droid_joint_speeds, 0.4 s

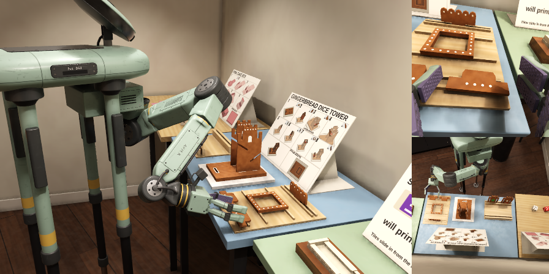R joints 58 118 117 121 116 115 -154, 298 -491 915, 86 -41 -31, -39 -91 13, 99. Torso joints 619. Base. Camera -288 -1116 1418, 57 75 -32, 80 -61 1

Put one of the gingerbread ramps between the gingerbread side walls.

[0.05, 0.01, 0.04, 0.00, -0.03, 0.00, -0.04, 0.17, -0.004, 0.000, 0.000, 0.000]
